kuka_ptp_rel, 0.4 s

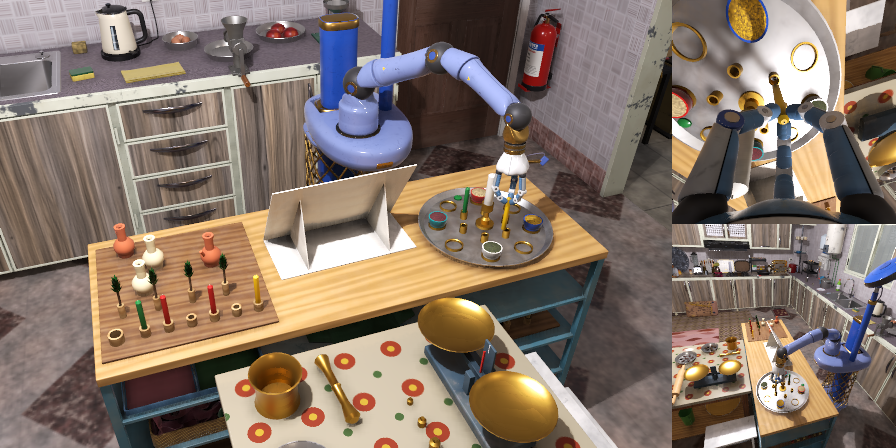R joints -38 56 -30 55 23 66 58, 651 254 143, 14 0 -99, 71 -70 11, 9, tips 0 -14 146, 10 6 146, -11 7 145. Torso joints 592. Base. Camera 1946 -710 1176, -77 25 -59, 31 95 0

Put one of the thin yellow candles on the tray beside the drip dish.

PTP_REL {A1 -0.37, A2 0.33, A3 0.27, A4 -0.30, A5 0.28, A6 -0.69, A7 0.58}
GRIP(0.0)
